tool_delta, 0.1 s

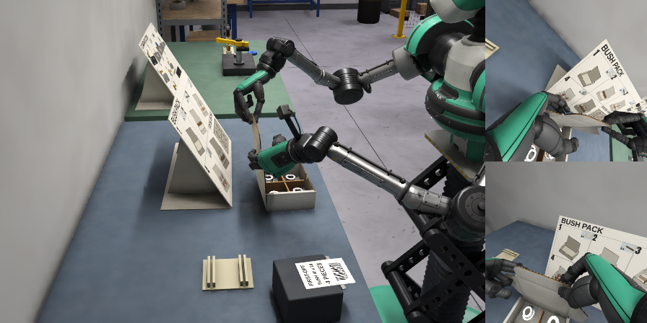R 20 505 1209, 10 87 -49, -99 4 -13, 0, tips 16 37 124, 24 50 126, 6 50 124, -10 43 56, -22 42 51. L 56 536 1100, -9 20 98, 79 -59 19, 50, tips 15 -14 125, 24 -80 125, 6 -80 126, -9 -40 66, -21 -39 60. Base. Camera 717, 0 47 89, 100 1 0

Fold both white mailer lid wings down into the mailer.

R496506495497500503500t500525489i497488495m499491495r500500500l500500500 L508490505497498501499t500499500i500501500m500502499r500500500l501500499 B500500500
